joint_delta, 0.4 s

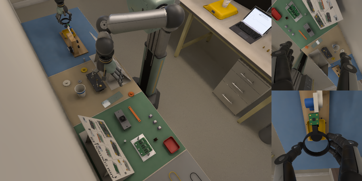R joints 79 72 -96 71 -74 2 89, 479 -594 1034, 0 1 -100, 100 0 0, 70, tips 0 -46 145, 23 35 146, 0 42 147, -23 38 147. L joints 144 36 -144 85 -79 42 -96, 559 363 1364, 0 0 -100, 77 -63 0, 126, tips 0 76 145, 23 -74 147, 0 -74 147, -23 -74 147. Torso joints 937. Base. Camera 801 884 2160, -35 -41 -84, -84 54 8

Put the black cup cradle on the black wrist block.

R496499501499503500500485t500511499i500497500m500490499r500495499 L500500500499500500499500 B500500500
